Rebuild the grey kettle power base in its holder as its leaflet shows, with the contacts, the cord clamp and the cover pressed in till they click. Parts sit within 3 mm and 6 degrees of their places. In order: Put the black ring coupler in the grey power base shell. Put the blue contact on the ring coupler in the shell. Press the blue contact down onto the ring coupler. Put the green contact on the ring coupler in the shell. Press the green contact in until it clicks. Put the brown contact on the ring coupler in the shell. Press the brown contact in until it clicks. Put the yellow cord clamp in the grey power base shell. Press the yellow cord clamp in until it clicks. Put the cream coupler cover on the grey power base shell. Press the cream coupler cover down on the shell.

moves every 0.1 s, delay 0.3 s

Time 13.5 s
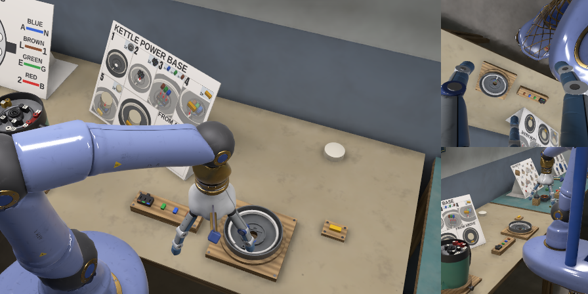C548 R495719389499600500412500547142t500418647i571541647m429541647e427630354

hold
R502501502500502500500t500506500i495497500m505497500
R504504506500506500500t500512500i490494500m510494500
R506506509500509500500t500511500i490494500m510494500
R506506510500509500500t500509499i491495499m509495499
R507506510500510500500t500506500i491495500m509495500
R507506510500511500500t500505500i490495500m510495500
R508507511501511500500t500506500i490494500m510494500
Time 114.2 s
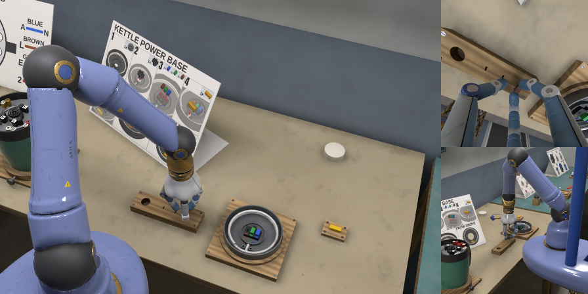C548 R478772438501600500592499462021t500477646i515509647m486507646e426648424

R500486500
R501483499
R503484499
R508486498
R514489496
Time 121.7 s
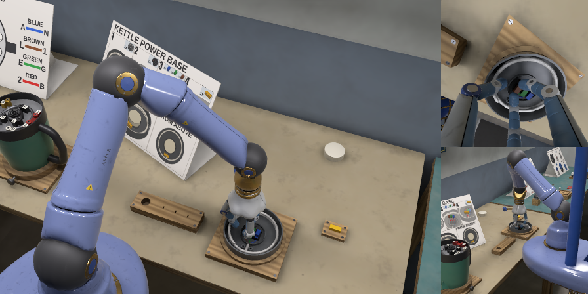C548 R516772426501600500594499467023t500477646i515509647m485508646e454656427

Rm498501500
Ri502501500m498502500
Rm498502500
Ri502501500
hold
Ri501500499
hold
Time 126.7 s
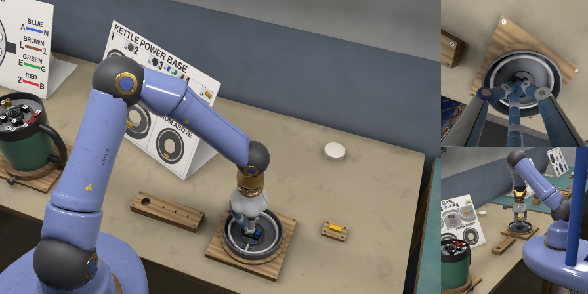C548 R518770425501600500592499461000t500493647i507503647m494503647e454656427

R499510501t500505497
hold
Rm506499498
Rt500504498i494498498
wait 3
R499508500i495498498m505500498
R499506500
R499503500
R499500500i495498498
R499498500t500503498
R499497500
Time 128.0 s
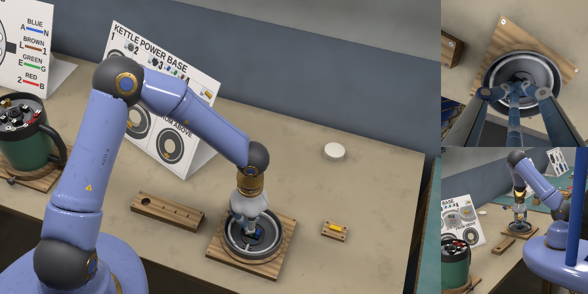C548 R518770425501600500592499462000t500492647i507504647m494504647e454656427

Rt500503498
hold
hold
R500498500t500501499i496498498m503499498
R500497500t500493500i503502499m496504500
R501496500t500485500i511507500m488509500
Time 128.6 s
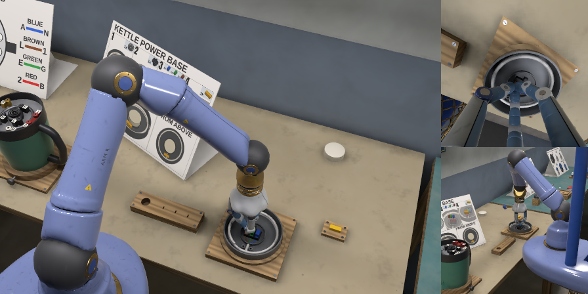C548 R517770425501600500592499462000t500493646i507504647m494504647e453656427

R501495500t500484500i513508500m486510500
R500496500m489506500
R500497500t500496500
Rm498500500
hold
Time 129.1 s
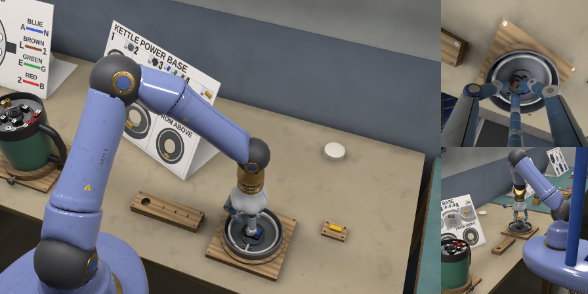C548 R517767425501600500592499462029t500476646i518511647m481513647e453655426

Rt500501500m500499500
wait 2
R508497499500502500500t500494500i506503500m494503500e503505503
R517495500500504500500t500491500i509504500m492504500
R521495501500505500500
R522495500500505500500
R524495500500506500500
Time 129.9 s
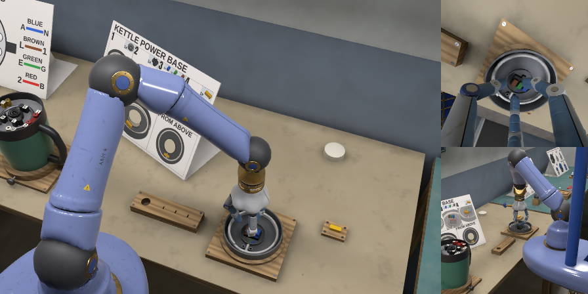C548 R520766425501600500591499460038t500473646i523513647m477514647e454656427

R527496500500507500500
R530498500501507500500
R531500501501508500500
R533501501500508499500
R534501501500508499500
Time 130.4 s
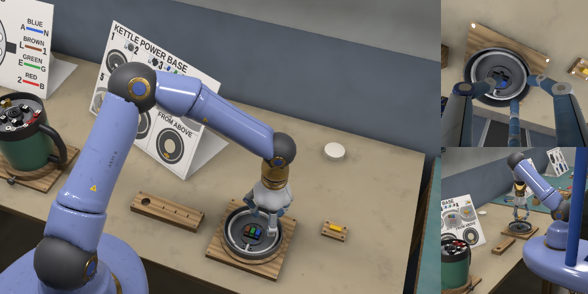C548 R534764425500600500586500449050t500467646i529516647m472517647e464662428

R535502501501509499500
R535503502501509499500
R534503502500508499500e525524495
R532503502500507499500e524525494
R530504502501507499500e524524491
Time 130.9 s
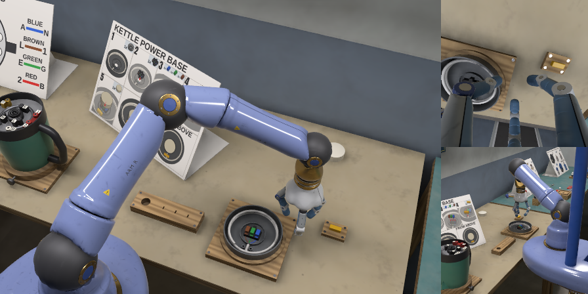C548 R553765425500600500576500436050t500467646i529516647m472517647e478674426

R527505501501507499500
R523509500501507499500
R518513501501506500500
R513516501501505500500
R510516500500504499500
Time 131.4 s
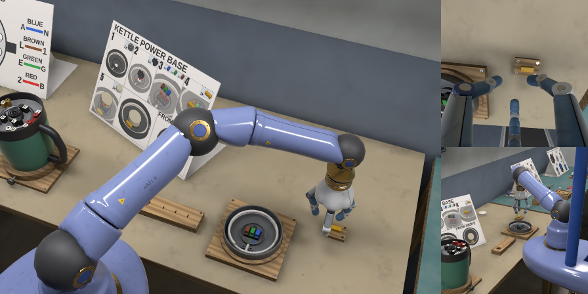C548 R568766426500600499568499426050t500467646i529516647m472517647e489685422

R505509500
R502503500501501499500
hold
R500500500
hold
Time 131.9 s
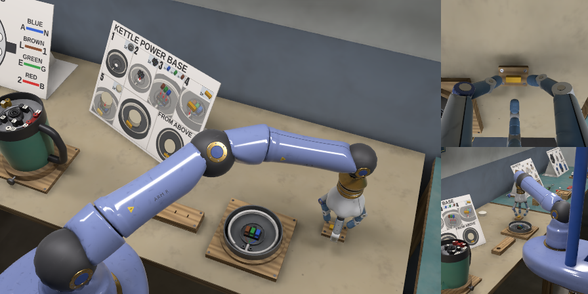C548 R575774426500600500561500421050t500467646i529516647m472517647e495694418

hold
hold
R499502500
R498504500
R498506499
R498507499
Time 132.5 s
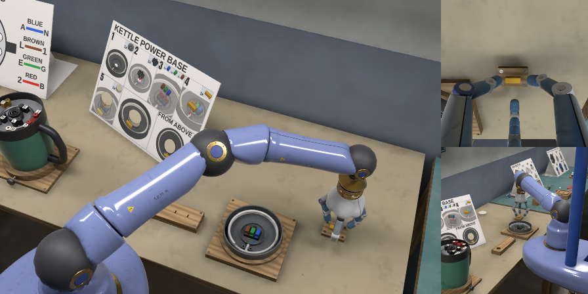C548 R575774426501600500561500421050t500467646i529516647m472517647e495694418

R499507500
R500505500
R500503500
hold
hold
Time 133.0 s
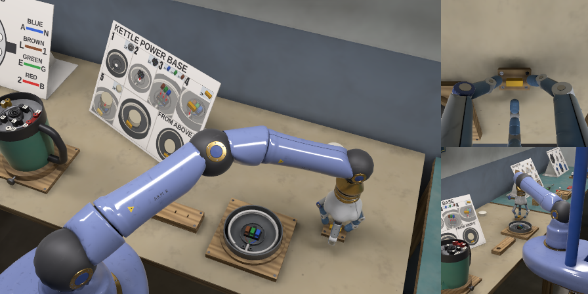C548 R574778426501600500561500421050t500467646i529516647m472517647e495695419

hold
hold
Ri500501500
R500499500
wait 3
Rt500503501i498499501
hold
Rt500504500
Rt500504500i497498500
Ri497498500
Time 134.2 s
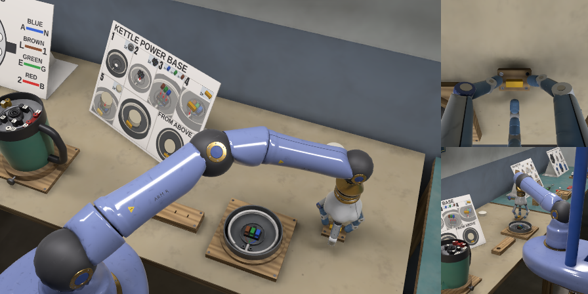C548 R574778426501600500561500421048t500469647i528516648m472517647e495695419

Rt500502500i497497500
Ri497497500
Ri496497499
Ri495497499
Ri495498499
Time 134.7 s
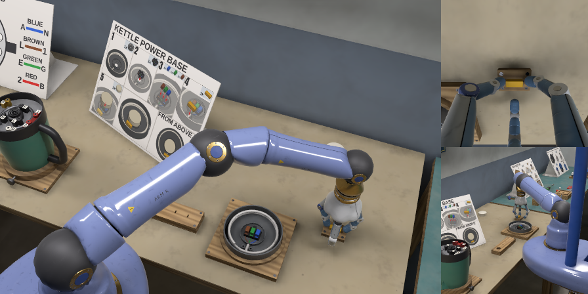C548 R574778426501600500561500421043t500473647i525514648m472517647e495695419

hold
Rt500500499i495498498
Rt500505499
hold
Rt500503501i497497499
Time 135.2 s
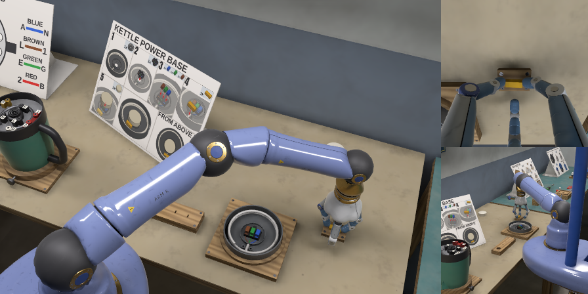C548 R574778426501600500561500421040t500473647i520512647m472517647e495695419

Rt500503501i497496499
Rt500504500i498495499
Rt500506498i498494498
hold
hold
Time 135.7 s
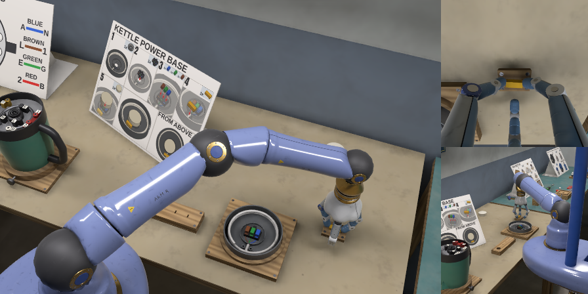C548 R574778426501600500561500421038t500475648i520512647m472517647e495695419

hold
hold
R500498500
R500497500
R500496500
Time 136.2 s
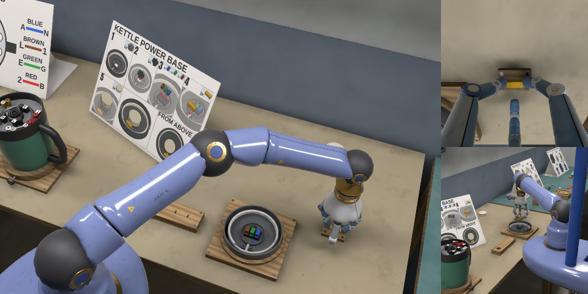C548 R574778426501600500561500421038t500476647i522512647m472517647e495695419

R500495500
R500494500
R500494501
R500495501
R500496500
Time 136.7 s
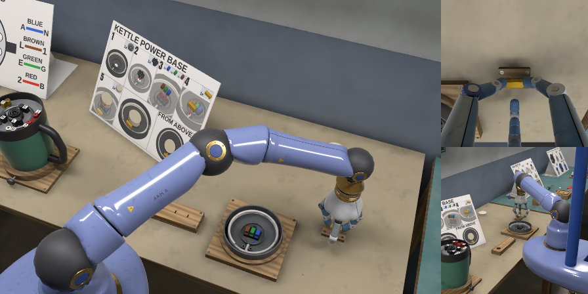C548 R574776426501600500561500421038t500476647i522512647m472517647e495694418

hold
hold
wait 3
R497491499
R493483498
R490480497
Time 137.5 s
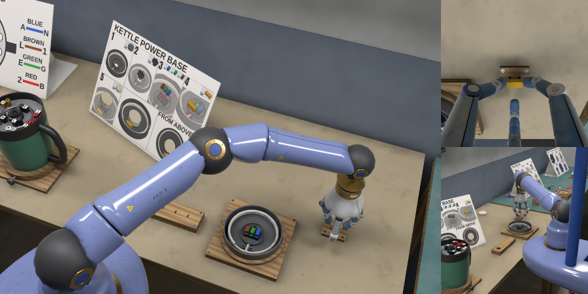C548 R574774426501600500561500421038t500476647i522512647m472517647e495693418

R488481496
R483485494
R477489493e480481512
R471494493499501501500
R469497492
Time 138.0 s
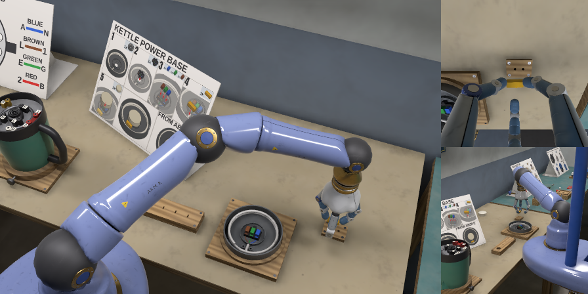C548 R569765424501600501561500421038t500476647i522512647m472517647e488683421

R468498491
R466498490
R465497490
R465497490
R464498490
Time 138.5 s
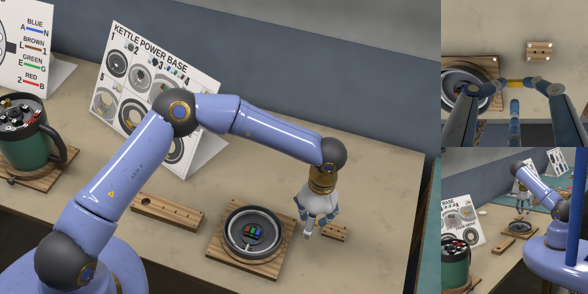C548 R552763420501600500560500420038t500476647i522512647m472517647e474670427

R465499490
R467499491499501501500
R469499492e478487499
R471500492e480489499
R473502493e483490498
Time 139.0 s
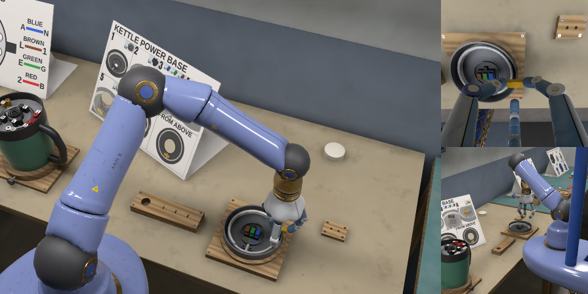C548 R533762415501600500560500420038t500476647i522512647m472517647e461659426

R478506494e489493499
R483512496e494498501
R489516498500501500500e500503502
R494517499
R498511500
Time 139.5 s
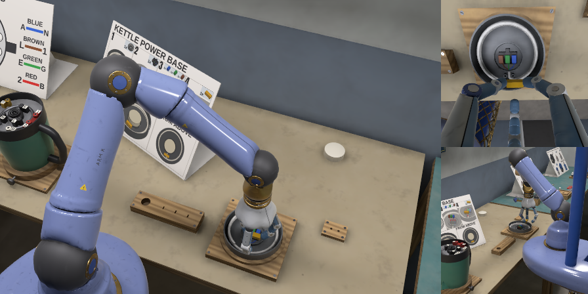C548 R518764411501600500559499420038t500476647i522512647m472517647e453654426

R500503500
hold
hold
hold
R500501500
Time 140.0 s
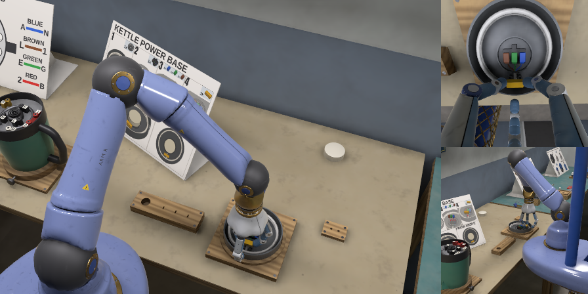C548 R516770411501600500559499419038t500476647i522512647m472517647e454656427

R500502500
R500502500
R500502500
R500502500
R500502500
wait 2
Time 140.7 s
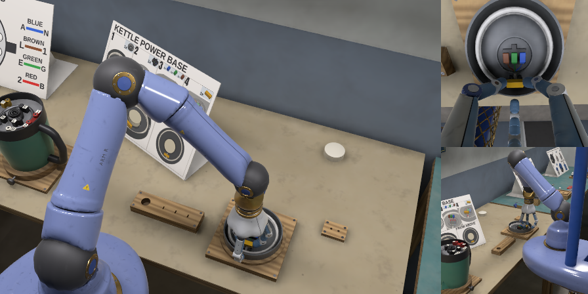C548 R516771411501600500559499419038t500476647i522512647m472517647e454656427

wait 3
R501500500
R501501500
hold
R500501499
R500502499
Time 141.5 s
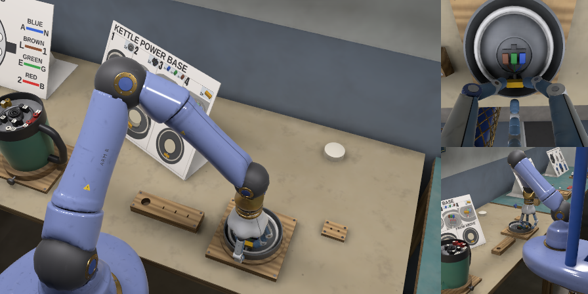C548 R516771411501600500559499419038t500476647i522512647m472517647e455657427

R500502500
hold
R500501500
hold
hold
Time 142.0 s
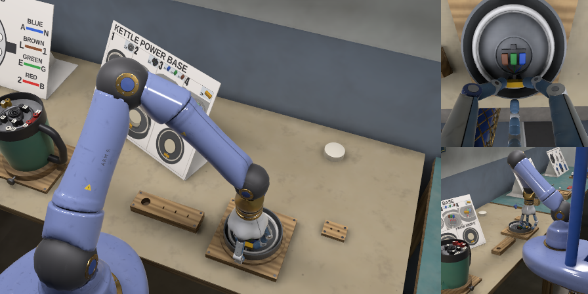C548 R516772411501600500559499419038t500476647i522512647m472517647e455657427

hold
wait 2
R500500500
R500501500
hold
hold
